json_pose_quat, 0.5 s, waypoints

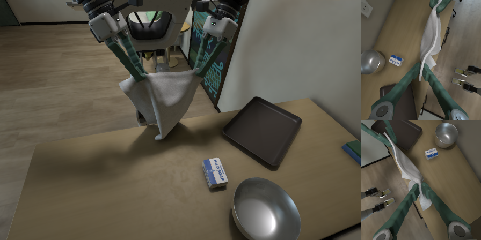R 607 -118 1147, 29 39 -87, 93 -33 16, 6. L 596 69 1127, 29 -43 -85, -96 -18 -23, 2. Camera 1045 -147 1429, -64 24 -73, 28 96 7
{"right": {"position": [0.607, -0.118, 1.147], "rotation": [0.075, -0.778, -0.575, -0.242], "gripper": 0.006}, "left": {"position": [0.596, 0.069, 1.127], "rotation": [0.071, 0.724, -0.635, 0.260], "gripper": 0.002}}

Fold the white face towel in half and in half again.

{"right": {"position": [0.597, -0.127, 1.180], "rotation": [0.027, -0.684, -0.690, -0.234], "gripper": 0.007}, "left": {"position": [0.597, 0.072, 1.177], "rotation": [0.021, 0.678, -0.696, 0.236], "gripper": 0.000}}
